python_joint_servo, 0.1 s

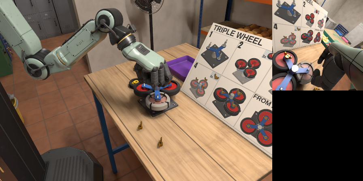R joints 20 13 112 -15 -86 18, 598 -229 972, 5 -5 -100, 73 -68 7, 10, tips 22 35 129, 23 77 131, 8 52 89, -14 48 79. Torso joints 705. Camera 476 -818 1377, 8 82 -57, 98 -16 -9
arm.servo_j([0.354, 0.222, 1.948, -0.256, -1.494, 0.320])
arm.gripper.move(0.010)
arm.move_thumb(0.022, 0.035, 0.129)
arm.move_index(0.023, 0.077, 0.131)
arm.move_middle(0.008, 0.052, 0.089)
arm.move_ring(-0.014, 0.048, 0.079)
torso.move(0.705)

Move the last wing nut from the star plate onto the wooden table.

arm.servo_j([0.245, 0.281, 1.864, -0.344, -1.506, 0.441])
arm.gripper.move(0.011)
arm.move_thumb(0.022, 0.034, 0.128)
arm.move_ring(-0.014, 0.048, 0.080)
